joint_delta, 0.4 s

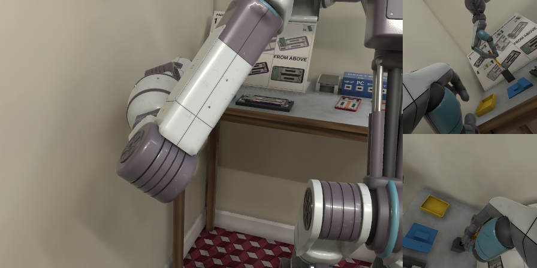R joints 110 -4 -94 69 88 -60 6, 689 345 953, -13 -17 -98, 35 91 -21, 0, tips 23 57 150, 33 65 153, 8 60 152. L joints -16 23 35 129 60 -20 -26, 471 499 879, 68 7 -73, -73 4 -68, 15, tips 24 -33 133, 26 -83 135, 8 -54 93. Torso joints 468. Base. Camera -870 237 1254, 92 13 -37, 16 -99 3

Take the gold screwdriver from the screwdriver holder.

R484501503499484502499500t501508497i499495498m499498499 L500500500500500500500501t500500500i500500500m500500500
